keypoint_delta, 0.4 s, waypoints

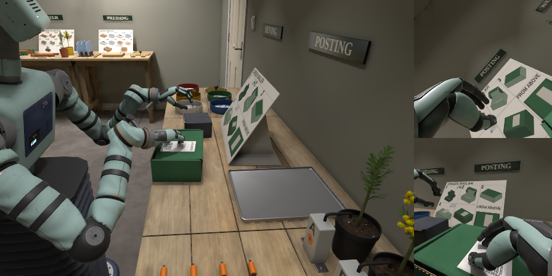R -113 406 814, 17 64 75, 97 -25 0, 25, tips 15 21 104, 17 58 105, 3 59 106. L -72 327 976, 81 59 4, -59 81 1, 22, tips 12 -22 105, 18 -56 106, 3 -56 106. Base. Camera 1318, 0 44 90, 100 -1 0

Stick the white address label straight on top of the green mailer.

R501493495496502500504500500t496499501i500500500m500500500 L501501501496503498502496499t500500500i500499500m500500500 B500500500
